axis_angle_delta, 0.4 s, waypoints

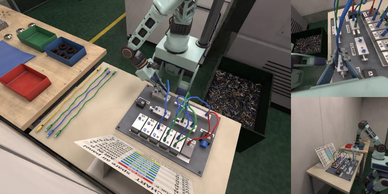R 332 69 949, -5 70 -71, 100 9 1, 11. Base. Camera 860 223 1651, -51 -25 -82, -49 87 4

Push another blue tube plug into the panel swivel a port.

position: 0.0 0.0 -0.7; rotation: -0.80 -0.54 -0.27 0.5; gripper: 0.0
base: 0.0 0.0 0.0
